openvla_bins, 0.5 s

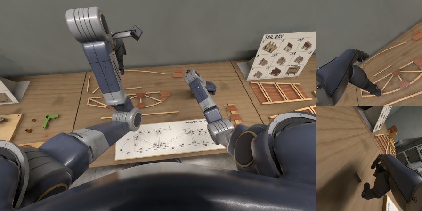R 329 -75 796, 22 60 77, 93 -36 1, 29, tips 16 16 107, 16 77 108, 6 44 74, -10 40 66, -21 39 60. L -153 -189 503, 0 45 89, 10 89 -45, 96, tips 15 12 123, 21 -106 124, 4 -106 125, -13 -107 122, -28 -104 102. Base. Head -6 63. Camera 716, 0 -45 -89

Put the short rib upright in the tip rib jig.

127 128 126 158 135 187 76 128 128 128 128 128 128 128 128 128 128 128 128 128 128 128 128 128 128 128 128 128 255 128 128 128 128 128 128 128 128 128 128 128 128 128 128 128 128 128 128 128 128
